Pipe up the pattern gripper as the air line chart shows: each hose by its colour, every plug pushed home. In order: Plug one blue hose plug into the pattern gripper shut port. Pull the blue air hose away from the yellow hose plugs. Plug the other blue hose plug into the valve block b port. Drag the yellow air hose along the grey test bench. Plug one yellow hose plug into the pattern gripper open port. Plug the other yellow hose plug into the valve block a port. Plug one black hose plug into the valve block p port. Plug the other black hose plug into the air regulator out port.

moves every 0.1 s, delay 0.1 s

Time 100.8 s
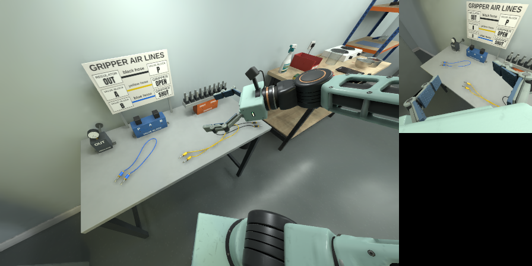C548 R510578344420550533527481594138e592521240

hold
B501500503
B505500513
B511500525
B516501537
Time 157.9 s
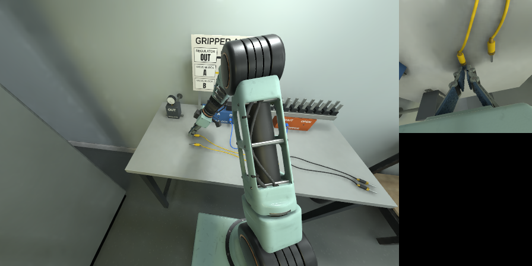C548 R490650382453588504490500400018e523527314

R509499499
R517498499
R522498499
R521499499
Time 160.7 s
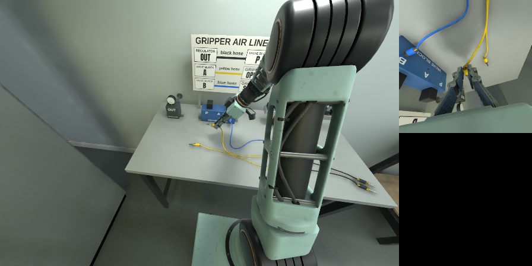C548 R532628376456588516466500406014e538514298

R555500493499517500500
R554500493499516499500
R555500493500516499500
R556499493500517500500
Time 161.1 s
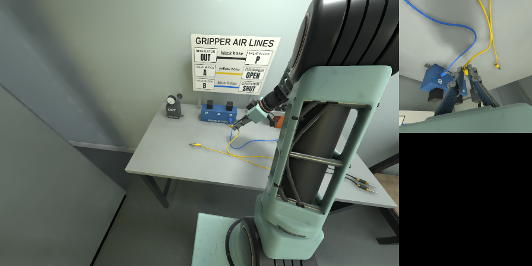C548 R556628373461588526444500417014e544513295

R556499493500517500500
R555499493500516499500e510503502
R555499493500516499500
R555499493500517500500
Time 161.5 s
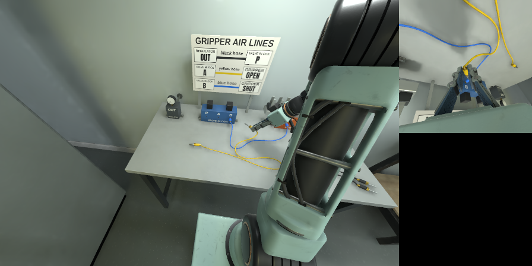C548 R580627370469588535425500434014e550514296

R556499492500517500500
R555499492500516500500
R554499492500516500500
R555499493500517499500e514508508
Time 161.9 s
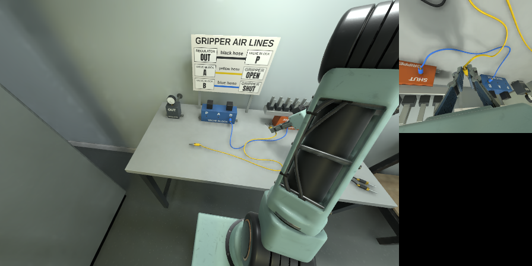C548 R604627366478588542411499455014e558517298

R555499493500517499500e514510509
R556499493500517500500e517511509
R556500493500517500500e519512508
R554502495500517499500e519514509
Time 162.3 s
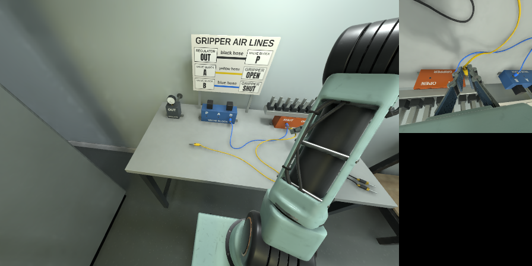C548 R629626363490588545402499479014e565522303

R547508502501517499500e517516512
R539515510501516500500
R526521519500513500500
R515524523500510499500
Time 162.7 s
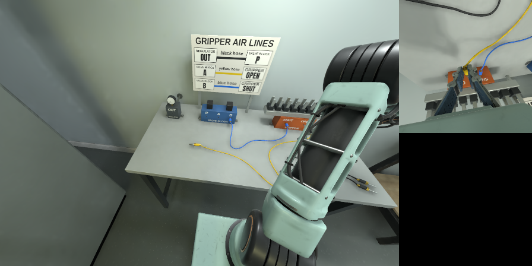C548 R648631365500588547400499503014e573530309

R507522522500508499500
R503517518501506499500
R500509510
hold
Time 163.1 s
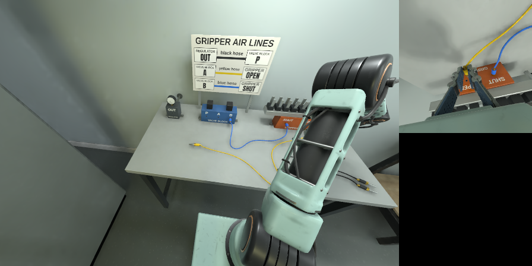C548 R651640373506588546401500513014e574536314

hold
hold
R505501504499500501500
R510501507
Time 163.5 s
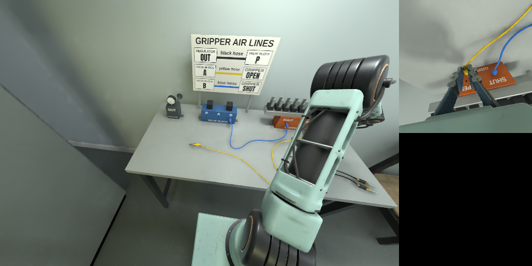C548 R651640373507588547401500513014e574536314

R510501508499500501500
R506500508
R503500508500500499500
R501500508
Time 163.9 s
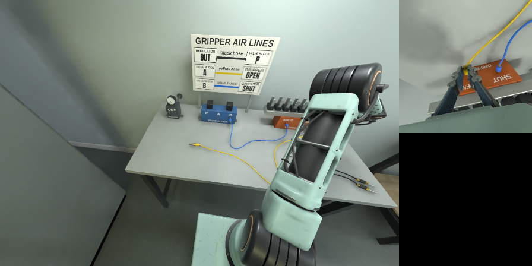C548 R655640377506589545401499513014e576540316

R500500506
hold
hold
R500500504
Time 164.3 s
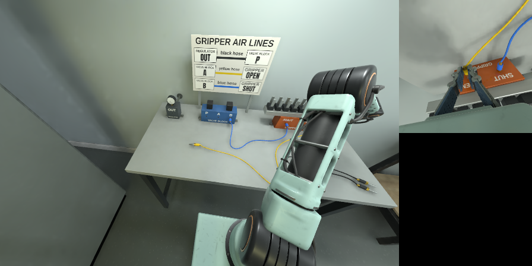C548 R655640379506589545401500514014e576541316

R500500508
R500500510
R500500512
R500500508
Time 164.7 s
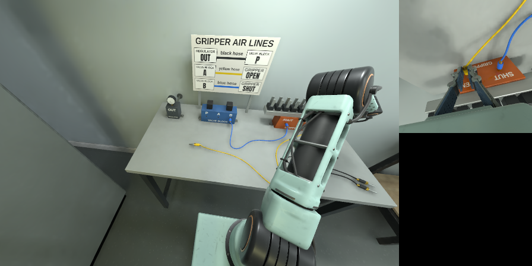C548 R655640381506589545401500514014e577542318

hold
hold
R500500510
R501500515
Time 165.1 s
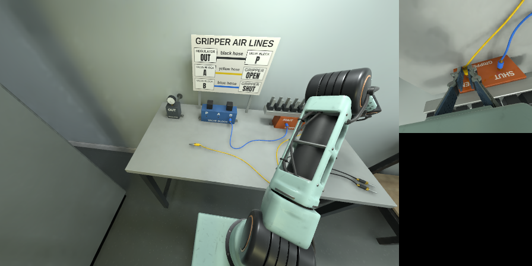C548 R656640382506590544401500514014e577543318

R501500519
R501500521
R500500514
hold
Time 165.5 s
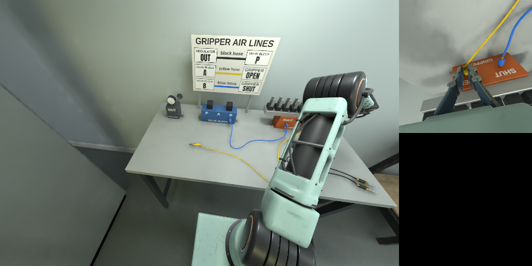C548 R656640385506590543401500513014e578545320

hold
R499500506e498500501
R499500500
R499500499
hold
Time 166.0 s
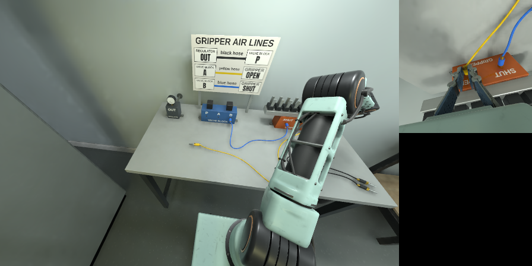C548 R656640384507589545401501514014e577544319

hold
R499500501500499501513
hold
hold
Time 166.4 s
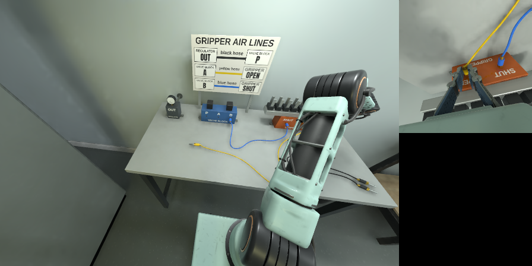C548 R655640384505589545401500513024e577544319

R501498499
R500490492
R497480484500500500533
R490471477500498500500
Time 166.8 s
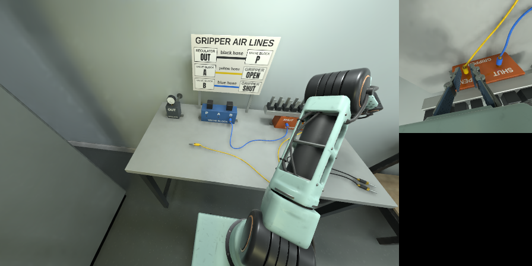C548 R655635381506589545401500513033e576540316

R480468475500495500500
R465475481500490500500
R452487489499486500500e475475487
R445495496499484500500e474479489
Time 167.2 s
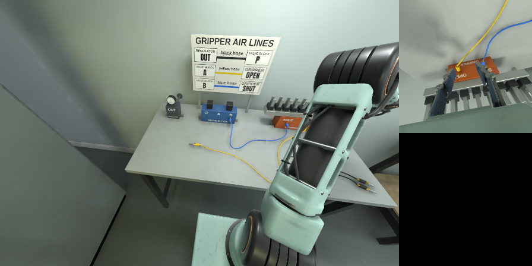C548 R641625373500589546400500500060e567527309

R444498498499483500500e478481488
R444499498499483500500e480483487
R443499498500483500500e481485487
R443499498500483501500
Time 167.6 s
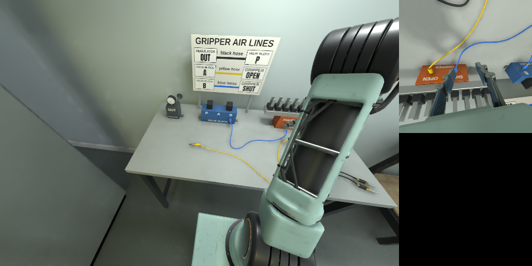C548 R617624372489589545403501475060e557519302

R444499498499483501500
R444499498499483500500
R444498498500483500500
R445498498500483501500
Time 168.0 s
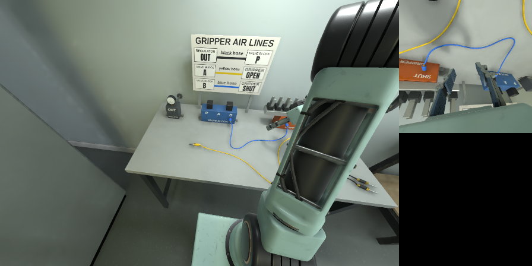C548 R593624371478589541412501452060e550513295

R445499498500483501500e485493490
R444499498500483501500
R443498497499483500500
R445498497499483500500
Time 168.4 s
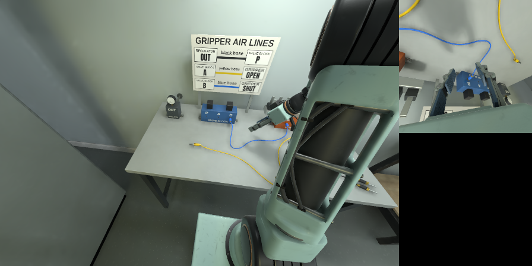C548 R568623370469589534427500431060e544510290

R445499498500483501500
R444499497500484501500
R445499497500484500500
R445502497500484500500
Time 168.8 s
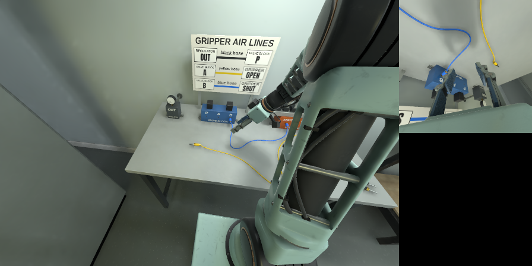C548 R544622369461589525447500415060e539509287

R446507497500484501500e487502506
R446511497500483501500
R447514498500484501500
R451518498500486501500
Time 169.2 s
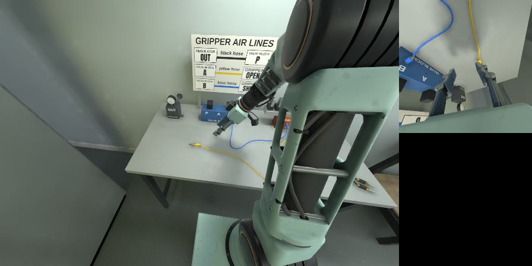C548 R520627368456589514469500405060e534510291

R456520498500487500500
R466517499501490500500
R478512499501493501500
R490505499
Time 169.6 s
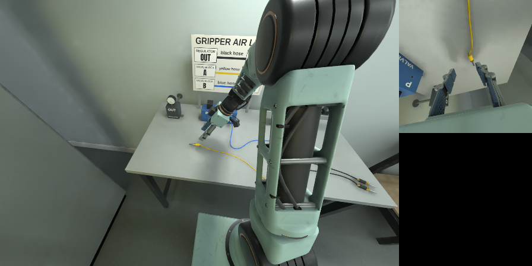C548 R505635367454589507485500401060e530513297

R497501500
hold
hold
R498508496500499500484
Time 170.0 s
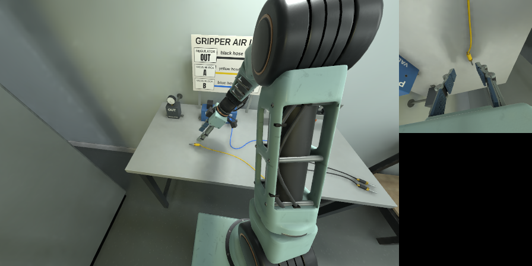C548 R505635367453588507485500401060e530514297

R496517492500498499500
R494524491499497499500
R493525491
R495523494500499500500
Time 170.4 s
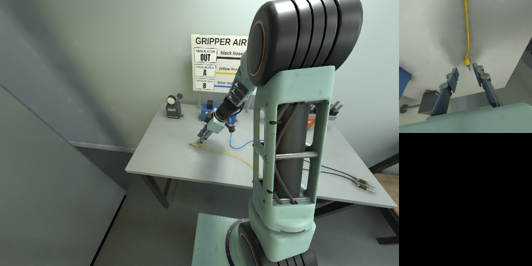C548 R502644363454589504489499401044e529516301

R498517498e496507510
R499513500
R499510500
hold
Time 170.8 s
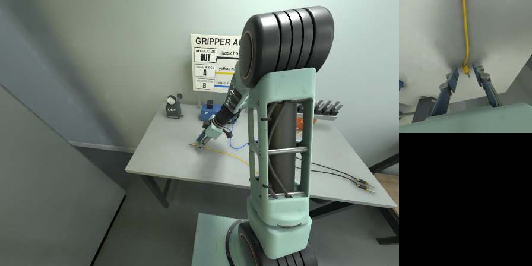C548 R501650363454589505489500401044e528519305

R500502500
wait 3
R500501500500500500490
R500501500500500500490
R500501500500500500490
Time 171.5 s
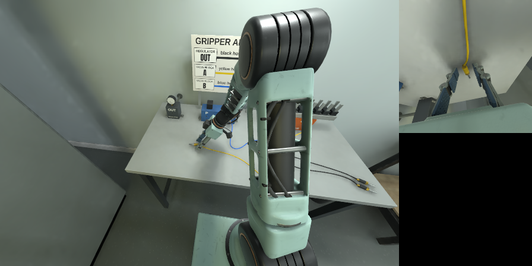C548 R501650363454588504489499401042e528519305

R500501500501500500490
R500500500501500500490
R501500502500500500471
R500500501
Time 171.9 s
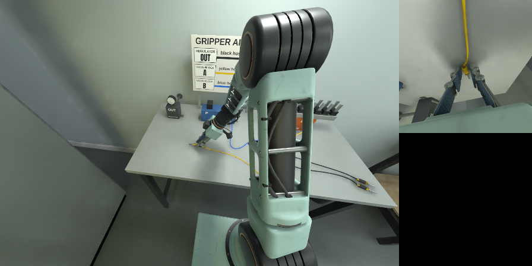C548 R501650363454588505489500401022e528519305

hold
hold
hold
R500498500
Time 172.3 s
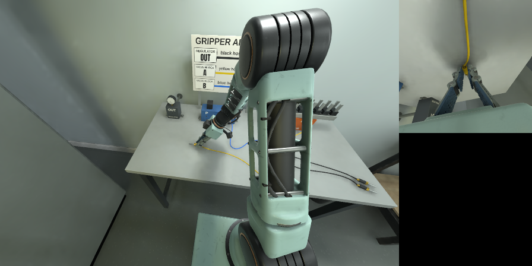C548 R502650363454588504489499401014e528519305

R502489502
R504478504500502500500
R509470509500510500500
R514467514500519500500
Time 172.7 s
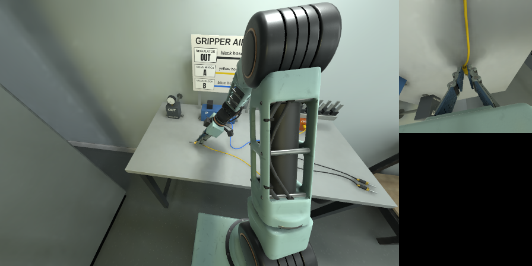C548 R503644365454588506486500401014e529515299

R516474515500525500500
R516483515499529500500
R516491515499530500500
R516494515500530500500
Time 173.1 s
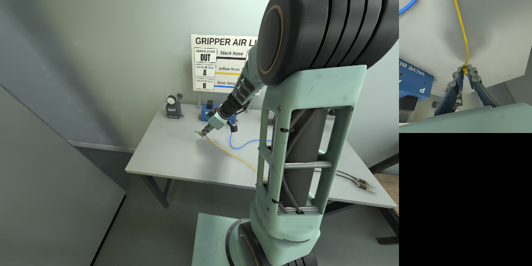C548 R510634371460589523449500414014e529510290

R515497514500530500500e493496488
R514499513500529500500e490498491
R514500514500529500500
R515501514499530500500
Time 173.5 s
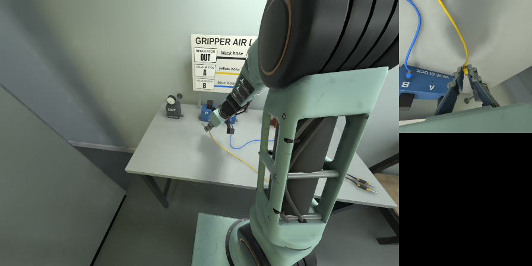C548 R516632377475589539417500445014e526509286

R515503515499530501500
R513506517500530501500
R513510518499528500500
R511512519499526500500e457519514
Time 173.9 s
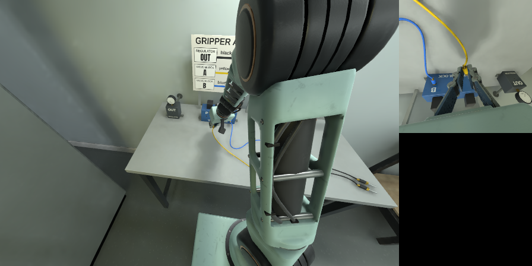C548 R523634384493589546401499486014e516512289

R508513518500520500500
R504511515501513499500
R503507508500507500500
hold
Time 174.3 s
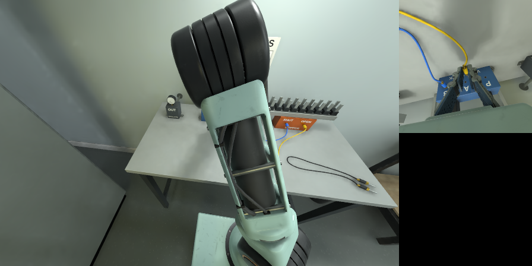C548 R526639392506589546401500513014e504520295

hold
hold
R504500503
R508500506
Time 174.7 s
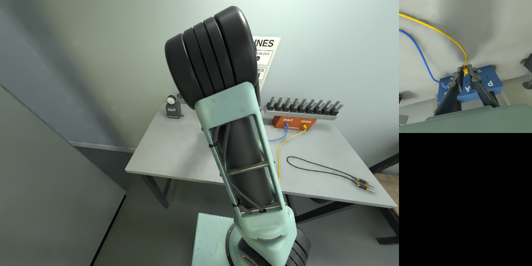C548 R526639392506589546401500514014e504520295

R509500507
R507500507
R505500507
R503500507
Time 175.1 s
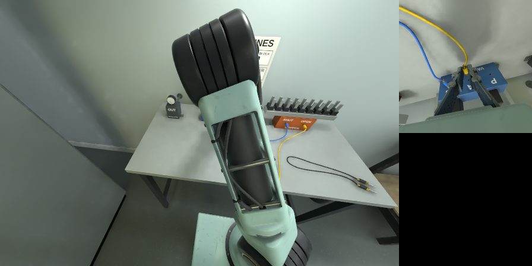C548 R530639395506589545401500514014e506521298

R502499507
R501499506
R500500504
R500500502
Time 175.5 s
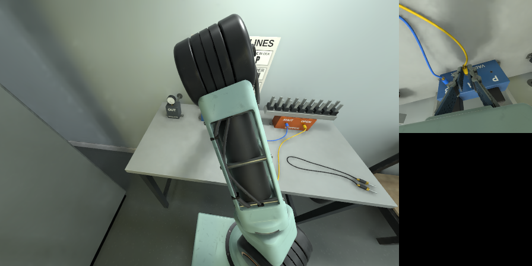C548 R530639398506589545401500514014e505522300

hold
hold
R500500504
R501500507
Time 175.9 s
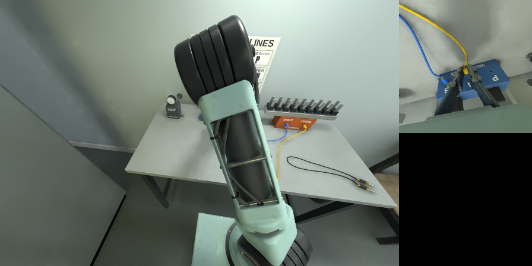C548 R531639399506589545401500514014e506522300

R501500509
R501500510
R500500508
hold
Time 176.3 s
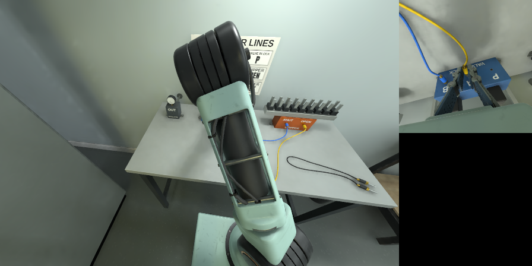C548 R531639401506589544401500514013e505524302

hold
R501500509501499500500
R501500514
R502500518
R502500520
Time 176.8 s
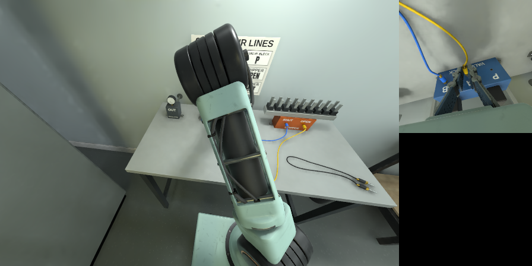C547 R531639402506590543401500513014e504525305

R502500520
hold
hold
R500500504
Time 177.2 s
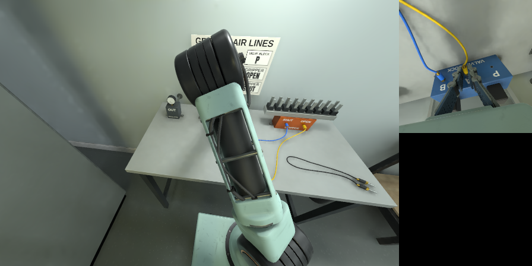C548 R531639405506590543401500513013e505526306

R499500499
R499500498
hold
hold
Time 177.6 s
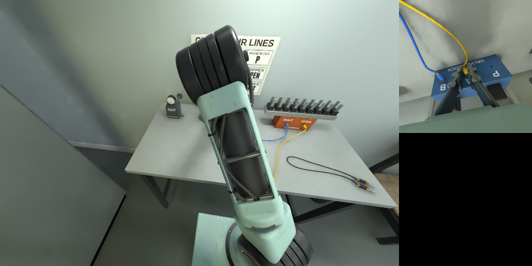C548 R531639404506589545401500513013e505525304

R499500499500500500513
R499500500
hold
R500498499
